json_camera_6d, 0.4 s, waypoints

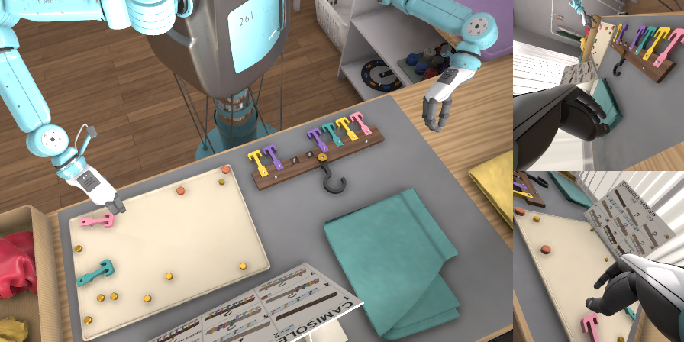R -351 84 891, 7 49 87, 70 60 -39, 11, tips 15 28 124, 15 66 126, 7 44 74. L 455 -118 887, 21 83 51, 86 -41 31, 10, tips 15 -34 124, 21 -59 125, 4 -59 125. Base. Camera 880, -5 -49 -87
{"right": {"position": [-0.351, 0.084, 0.891], "rotation": [0.710, -0.636, 0.301, 0.701, 0.598, -0.390], "gripper": 0.011, "thumb": [0.015, 0.028, 0.124], "index": [0.015, 0.066, 0.126], "middle": [0.007, 0.044, 0.074]}, "left": {"position": [0.455, -0.118, 0.887], "rotation": [-0.464, -0.374, 0.803, 0.859, -0.409, 0.307], "gripper": 0.010, "thumb": [0.015, -0.034, 0.124], "index": [0.021, -0.059, 0.125], "middle": [0.004, -0.059, 0.125]}, "base": [0.000, 0.000, 0.000]}

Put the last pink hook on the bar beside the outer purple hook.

{"right": {"position": [-0.408, 0.106, 0.899], "rotation": [0.948, -0.298, 0.112, 0.314, 0.819, -0.480], "gripper": 0.011, "thumb": [0.015, 0.028, 0.124], "index": [0.015, 0.065, 0.125], "middle": [0.007, 0.044, 0.074]}, "left": {"position": [0.455, -0.118, 0.887], "rotation": [-0.464, -0.374, 0.803, 0.859, -0.410, 0.306], "gripper": 0.010, "thumb": [0.015, -0.034, 0.124], "index": [0.021, -0.059, 0.125], "middle": [0.004, -0.059, 0.125]}, "base": [0.000, 0.000, 0.000]}
